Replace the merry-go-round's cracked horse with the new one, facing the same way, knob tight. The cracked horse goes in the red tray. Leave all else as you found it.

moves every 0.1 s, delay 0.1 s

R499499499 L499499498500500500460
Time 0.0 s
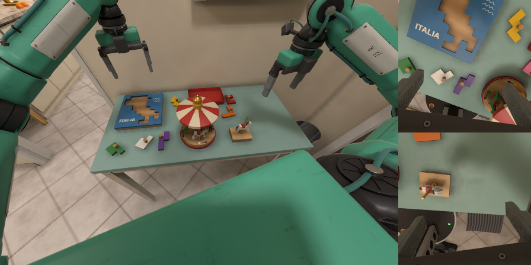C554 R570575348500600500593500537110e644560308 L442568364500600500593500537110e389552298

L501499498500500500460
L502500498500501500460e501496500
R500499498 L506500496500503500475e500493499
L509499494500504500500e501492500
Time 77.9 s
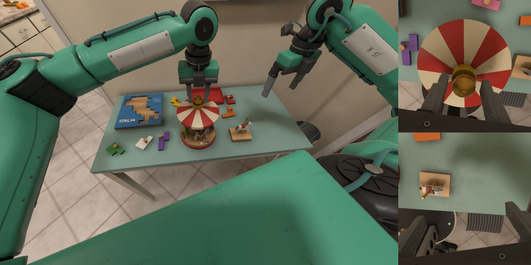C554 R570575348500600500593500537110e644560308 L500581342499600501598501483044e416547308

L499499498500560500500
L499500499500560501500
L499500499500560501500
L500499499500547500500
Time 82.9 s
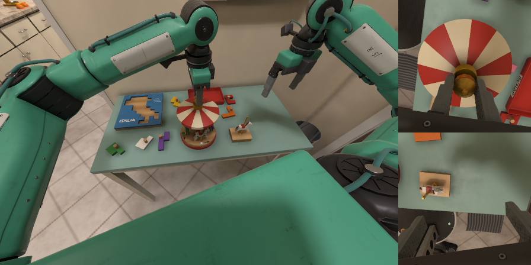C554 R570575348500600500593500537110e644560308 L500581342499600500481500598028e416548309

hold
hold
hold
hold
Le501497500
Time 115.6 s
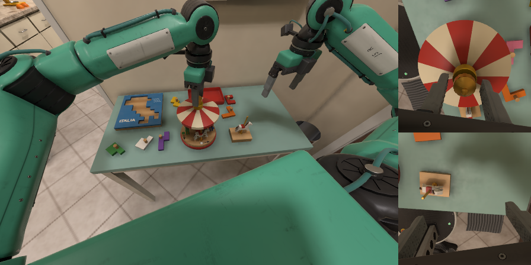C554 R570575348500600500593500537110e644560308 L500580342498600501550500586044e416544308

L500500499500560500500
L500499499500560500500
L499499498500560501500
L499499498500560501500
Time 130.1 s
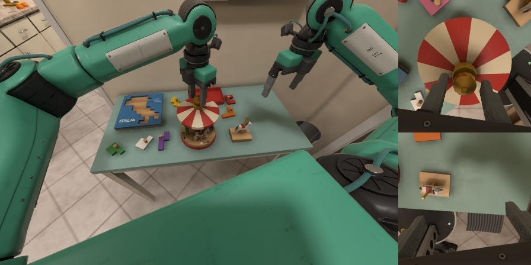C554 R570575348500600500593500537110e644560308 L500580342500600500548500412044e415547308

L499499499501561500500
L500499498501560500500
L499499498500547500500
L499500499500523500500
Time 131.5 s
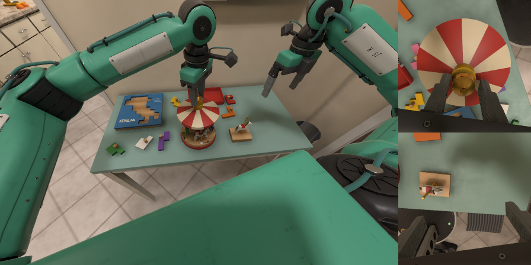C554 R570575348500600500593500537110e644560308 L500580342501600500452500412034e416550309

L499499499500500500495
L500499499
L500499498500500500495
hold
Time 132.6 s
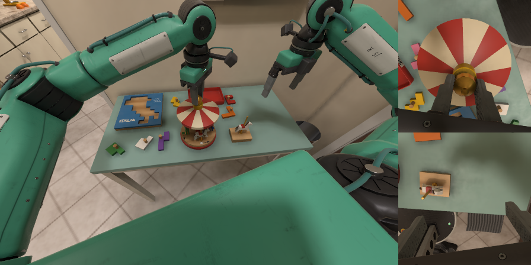C554 R570575348500600500593500537110e644560308 L499580342501600500452500412028e416550309

L499499498500476500500
L499499499500455500500
L499499499500446500500
L499498499500444500500
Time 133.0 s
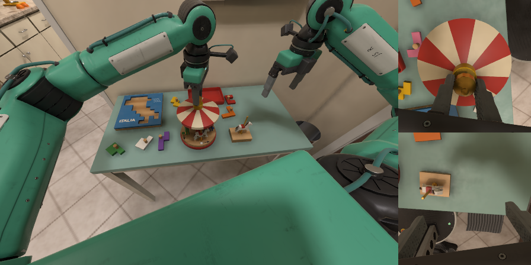C554 R570575348500600500593500537110e644560308 L499580342501600500495501400028e416550309

L499498499499443500500
L499499498499443500500
L499499498500443500500
L499499499500443500500
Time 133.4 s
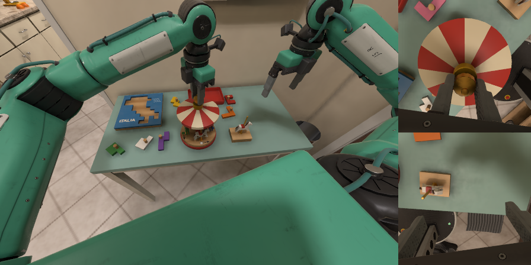C554 R570575348500600500593500537110e644560308 L499580342500600500571500430028e416550309

L499499499500443500500
L499499499500443500500
L499499499500443500500
L499498499500443500500
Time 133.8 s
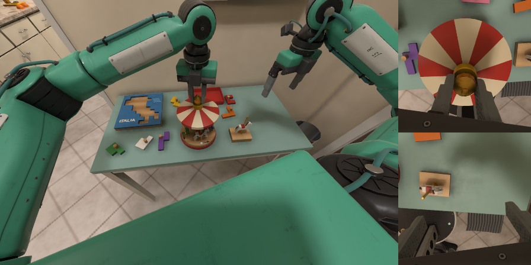C554 R570575348500600500593500537110e644560308 L500580342500600500600500507028e416550309

L499498499500443500500
L499499499500444500500
L499499499500443500500
L500499499500443500500
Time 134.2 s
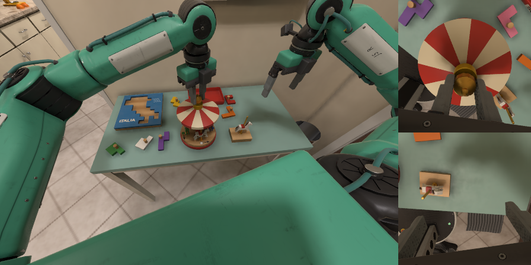C554 R570575348500600500593500537110e644560308 L500580342500600500561500579028e416549309

L500498498501456500500
L499498498501478500500
hold
hold
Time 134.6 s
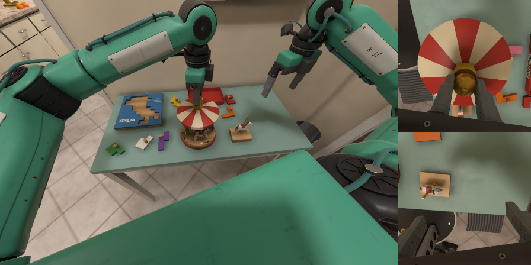C554 R570575348500600500593500537110e644560308 L500580342500600500514499599028e416549309

L499498499500500500500e501496500
L499497499e500491499
hold
hold
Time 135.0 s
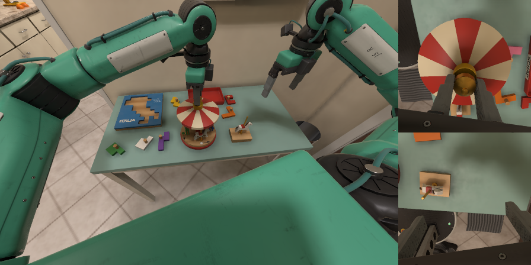C554 R570575348500600500593500537110e644560308 L500580342500600500514500599028e415546308

hold
hold
Le502495500
hold
L499498498e500493499
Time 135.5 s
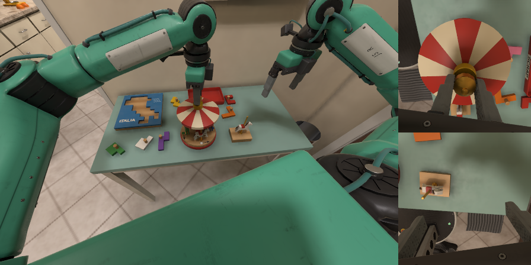C554 R570575348500600500593500537110e644560308 L500580342500600500514500599028e415545308

Le500491499
L499497498
Le501492499
hold
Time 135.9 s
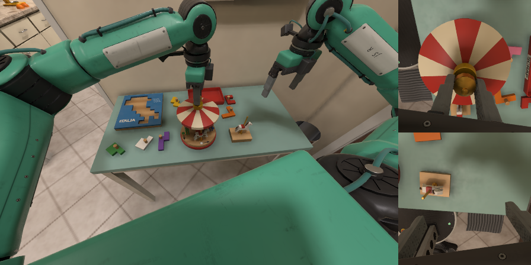C554 R570575348500600500593500537110e644560308 L500579342500600500514500599028e414542307

Le501493499
L499498499
hold
hold
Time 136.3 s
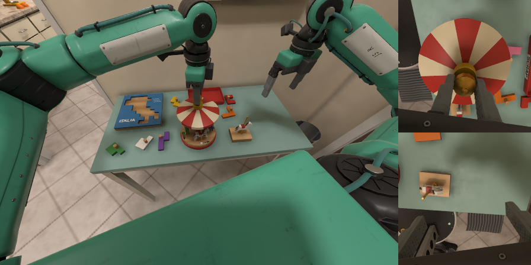C554 R570575348500600500593500537110e644560308 L500579342500600500514500599028e414540307

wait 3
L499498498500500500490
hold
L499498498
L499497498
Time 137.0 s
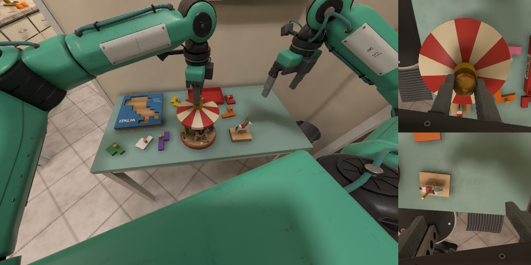C554 R570575348500600500593500537110e644560308 L500579342500600500514500599028e414540307

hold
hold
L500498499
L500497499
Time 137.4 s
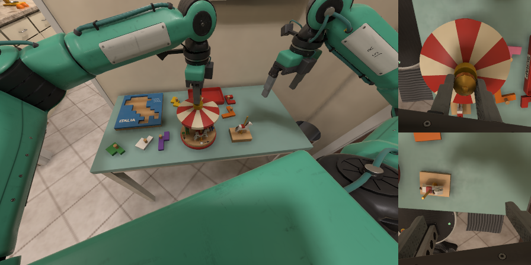C554 R570575348500600500593500537110e644560308 L500578342500600500514500599029e414539307

hold
L499495498501500500490
L499494498501500500490
L499493498501500500490
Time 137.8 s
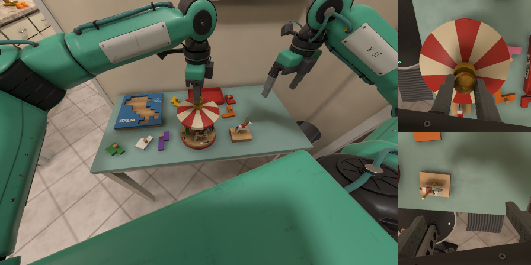C554 R570575348500600500593500537110e644560308 L500578342500600500514500599028e414539307

L500495498
L500496499
L500496500500504500500
L499496499500508500500
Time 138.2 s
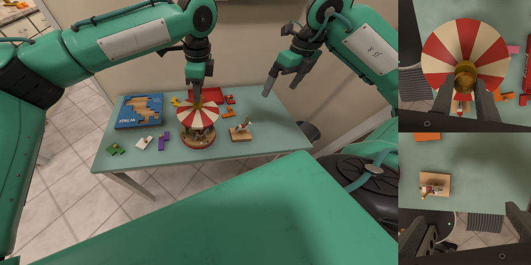C554 R570575348500600500593500537110e644560308 L500576342500600501515499599027e415538307

L499496498500511500500
L499496498500514500500
L500495499500515500500
L500495499500515500500
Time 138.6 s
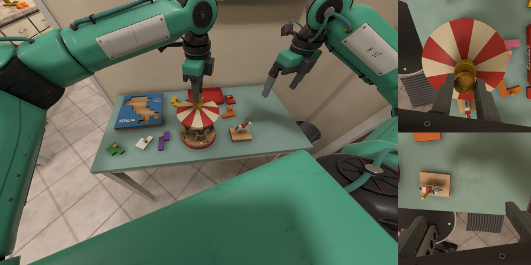C554 R570575348500600500593500537110e644560308 L500575342500600501533499595027e415538307

L500495498500516500500e503495500
L499495498500516500500e501489498
L499495498500515500500e500486497
L499495498500515500500e500492498
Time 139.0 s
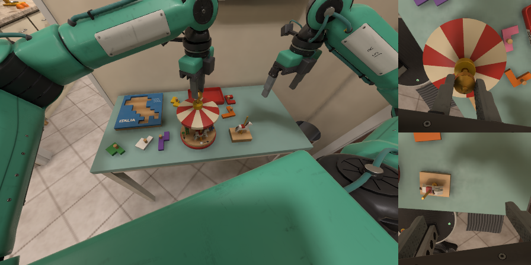C554 R570575348500600500593500537110e644559308 L500573342500600500554500584027e415535306

L499495499500516500500e502498500
L499496499500516500500e503501501
L499496499500515500500
L500495498500515500500
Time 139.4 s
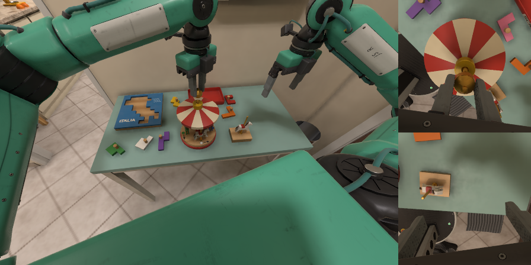C554 R570575348500600500593500537110e644560308 L500572342500600500572500569027e415534306

L500495498500514500500
L500495498500513500500
L499495499500513500500
L499495499500513500500e501491498
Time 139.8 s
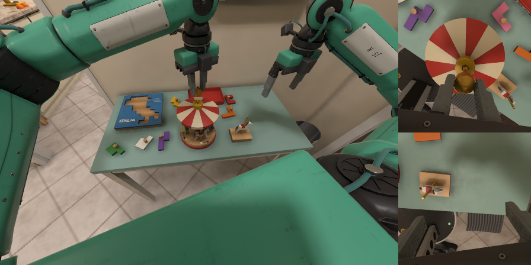C554 R570575348500600500593500537110e644560308 L500570342500600500585500553027e416534306

L500496498500512500500e501485496
L500496498501511500500e501489497
L499497499501510500500
L499496499500510500500
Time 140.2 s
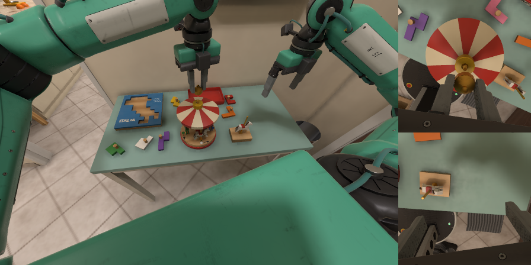C554 R570575348500600500593500537110e644560308 L500569342500600500593500537027e415530305

L500497499500509500500
L500497499500508500500
L499497498500507500500
L499498498500506500500
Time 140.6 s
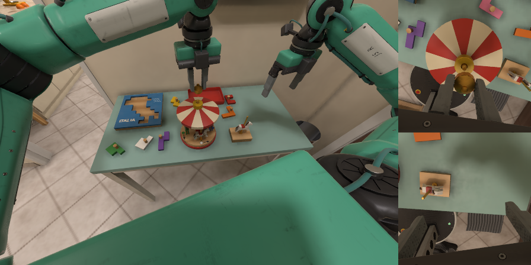C554 R570575348500600500593500537110e644560308 L500568342500600500597500525027e416530305

L499499499500504500500
L500498499500503500500
L500498498500503500500
hold
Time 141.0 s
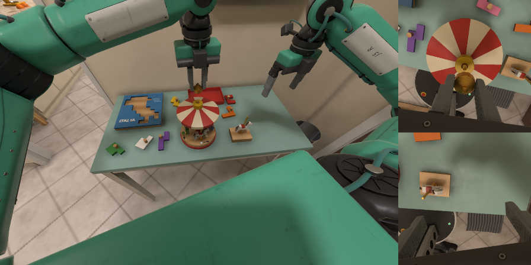C554 R570575348500600500593500537110e644560308 L500567342500600500598500519027e416531305

hold
L499499499
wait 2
L498499499
L497499499
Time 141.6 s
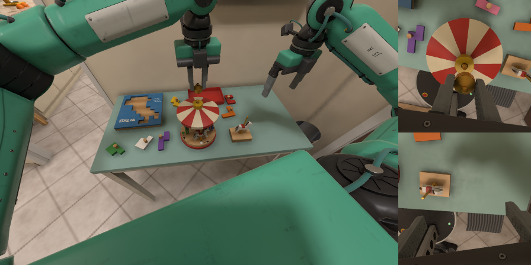C554 R570575348500600500593500537110e644560308 L500567342500600500598500518027e416531305

L494500498
L492500498
L489500498
L487500499
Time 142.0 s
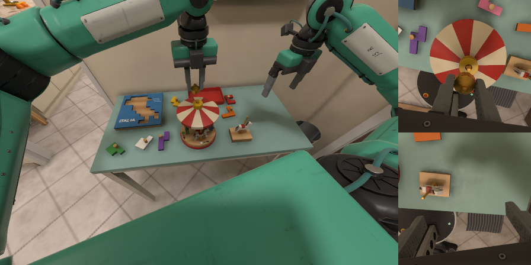C554 R570575348500600500593500537110e644560308 L496568342500600500598500518027e413531305

L484500499
L482500498
L480500497500501500500
L478500497
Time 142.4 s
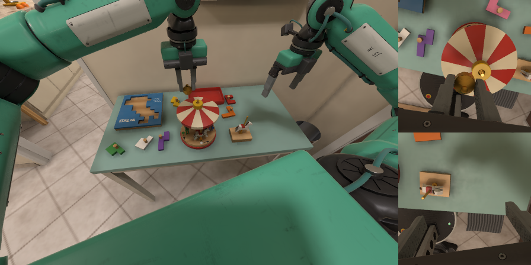C554 R570575348500600500593500537110e644560308 L489569342500600500599500517027e407533303

L475500498e480500492
L473500498
L472501498
L470501499e478497488
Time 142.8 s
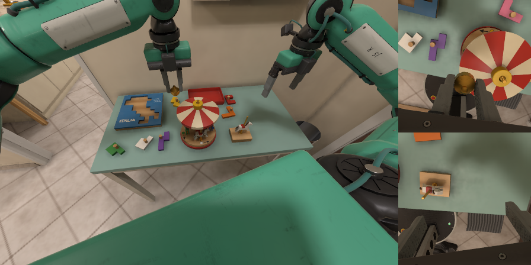C554 R570575348500600500593500537110e644560308 L478569341500600500599500517027e397534299

L467501500e476490484
L465500499500501500500e475493483
L464502498
L465504498
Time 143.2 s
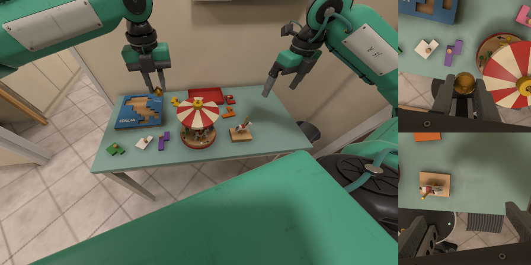C554 R570575348500600500593500537110e644560308 L464570342500600500599500516027e386532292

L464506497
L463508497
L464510498
L465513498500501501500
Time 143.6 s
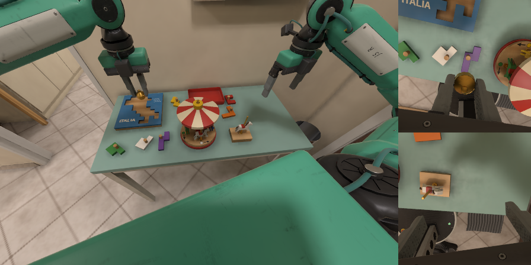C554 R570575348500600500593500537110e644560308 L448574341500600500599500516027e376536285

L468516498
L471519498e482511485
L473523499e483511485
L475525499
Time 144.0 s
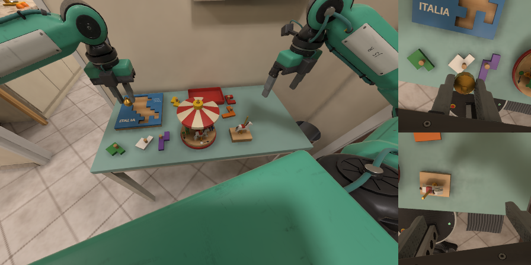C554 R570575348500600500593500537110e644559308 L436583341500600500599500515027e368541279

L477527498500501500500
L479528498
L482529499
L485529499
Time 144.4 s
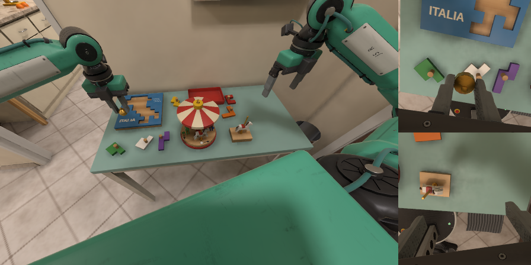C554 R570575348500600500593500537110e644559308 L427595341500600500599500514027e363548274

L489529499501501500500
L491529498
L492529498
L493527498
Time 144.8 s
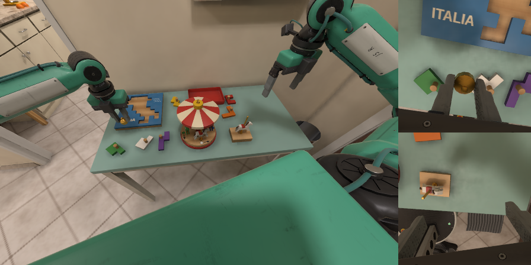C554 R571575348500600500593500537110e644559308 L423608341500600500599500513027e360555272

L496524499
L497522499
L498520499
L498518498
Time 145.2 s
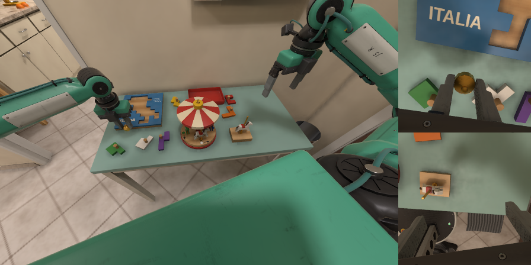C554 R571575348500600500593500537110e644559308 L421619341500600500599500513027e360561271

L499515498
L499512499
L500510499500501500500
L500508499
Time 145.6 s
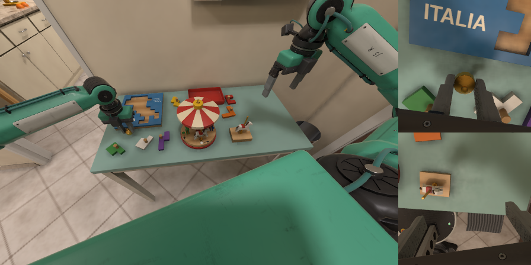C554 R571575348500600500593500537110e644559308 L421625341500600500599500513027e360564271

L499504499
L499502498
hold
hold
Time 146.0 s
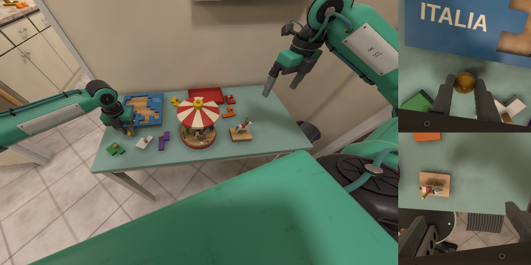C554 R571575348500600500593500537110e644559308 L421627341500600500599500512027e360565270

L500499499
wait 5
L499500499
L499501499
L499501499
L500501499
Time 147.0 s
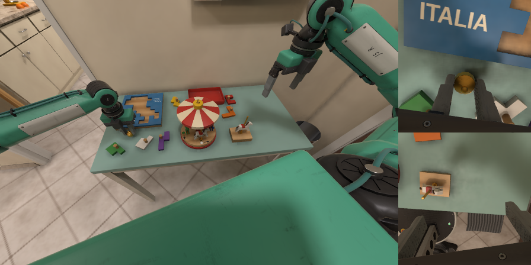C554 R571575348500600500593500537110e644559308 L421627341500600500599500512027e360565271

L500502499
L500503499
L499503499
L499502499
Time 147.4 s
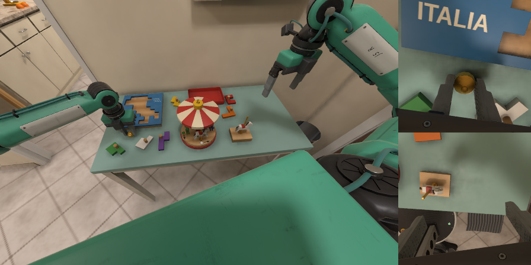C554 R570575348500600500593500537110e644559308 L421629341500600500599500512027e360566271

L499502499
L499499499
hold
hold
hold
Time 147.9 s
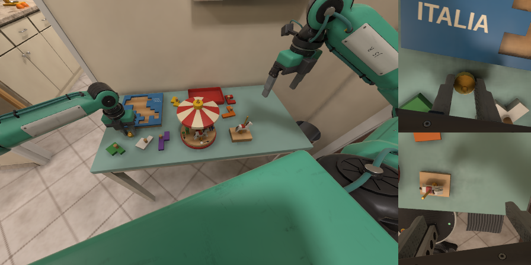C554 R570575348500600500593500537110e644560308 L421629341500600500599500512027e360566271

hold
hold
L500499499500500500523
hold
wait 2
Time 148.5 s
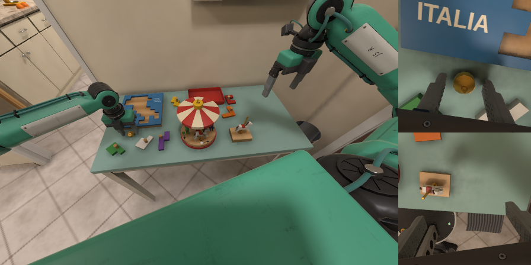C554 R570575348500600500593500537110e644560308 L421629341500600500599500512050e360566271

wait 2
L499498499
L500497498
L500495498
L500492499
L499489499
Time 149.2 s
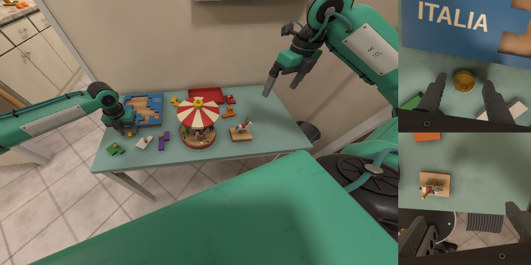C554 R570575348500600500593500537110e644559308 L421627341499600500599501512050e360565271

L500486499
L499483500
L499481500
L500479499500501499500
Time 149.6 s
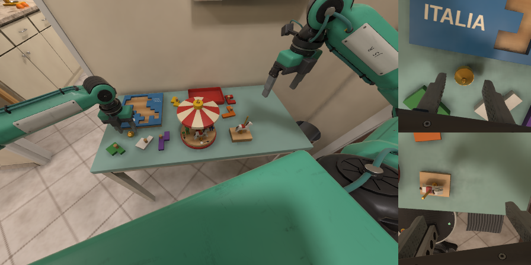C554 R570575348500600500593500537110e644559308 L421621341499600500599501512050e360562271

L501477499
L502474499
L504473498
L505472498500501500500e504484505
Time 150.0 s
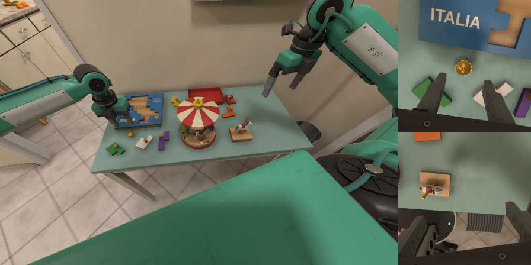C554 R571575348500600500593500537110e644560308 L422611341500600500599500511050e360558271

L507470499
L511469499
L515470499500501500500
L518470499
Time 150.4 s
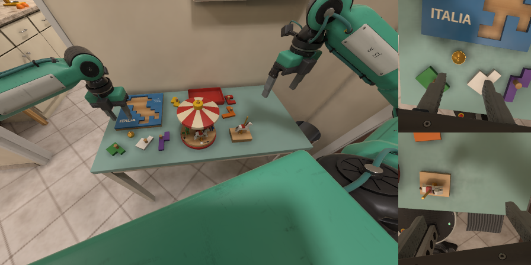C554 R571575348500600500593500537110e644559307 L426599341500600500599500510050e362551274

L520471499
L523472500500501500500
L525473501
L529474501500501500500e519484517
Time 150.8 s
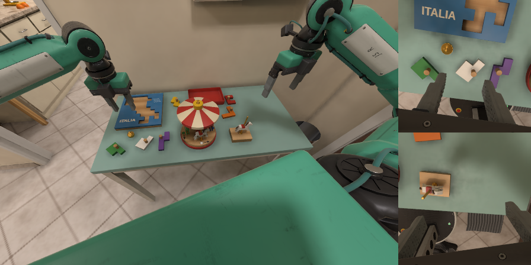C554 R570575348500600500593500537110e644559307 L435587341500600500600500509050e368545280

L531476500500501500500e521482517
L533479500500501500500
L534483499
L535487499500501500500
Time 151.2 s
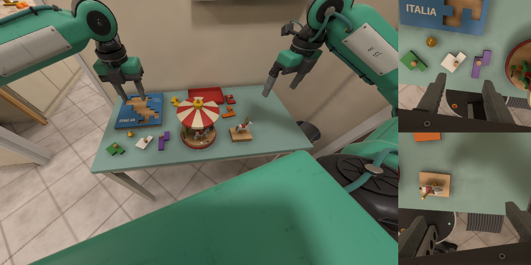C554 R570575348500600500593500537110e644560308 L449577342500600500600500508050e377538287

L536490498
L536493498
L536495499501501499500
L535497498
